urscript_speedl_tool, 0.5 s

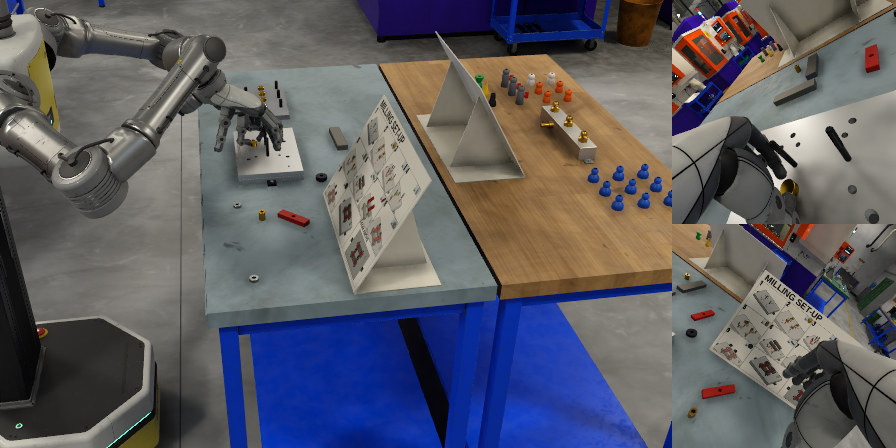R -188 775 1524, 0 100 0, 99 0 17, 104, tips 9 -10 133, 25 112 135, 7 113 135, -11 113 131. L -224 997 1967, 4 100 4, -77 5 -63, 8, tips 17 -34 122, 18 -69 124, 7 -48 70, -11 -45 62. Base. Camera 1035, 0 54 84, 100 0 0

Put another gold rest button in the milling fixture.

speedl(in_tool([0.000, 0.000, 0.000, 0.00, 0.00, 0.00]), a=5) # right
rq_move(0) # right
set_thumb([0.000, 0.000, 0.000]) # right
set_index([0.000, 0.000, 0.000]) # right
set_middle([0.000, 0.000, 0.000]) # right
set_ring([0.000, 0.000, 0.000]) # right
speedl(in_tool([-0.155, -0.130, -0.074, 0.00, -0.01, -0.18]), a=5) # left
rq_move(216) # left
set_thumb([-0.002, 0.011, 0.000]) # left
set_index([-0.002, -0.011, 0.000]) # left
set_middle([0.000, 0.002, 0.017]) # left
set_ring([0.000, 0.002, 0.015]) # left
set_base([0.000, 0.000, 0.000])
